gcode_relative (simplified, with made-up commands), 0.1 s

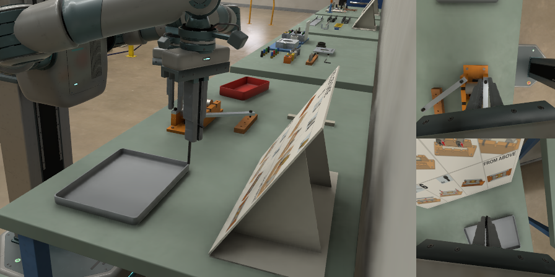R 694 -420 156, 0 0 -100, -39 -92 0, 4. L 477 -54 70, 0 -1 -100, -99 -17 0, 16. Base. Camera 986 -1111 467, -33 86 -39, 93 38 5

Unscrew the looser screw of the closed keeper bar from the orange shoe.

T1 G91 G1 X0.0 Y0.0 Z0.0 A0.0 B0.0 C0.0 S0.0
T2 G91 G1 X0.0 Y0.4 Z-0.2 A-0.1 B0.1 C-0.1 S15.8
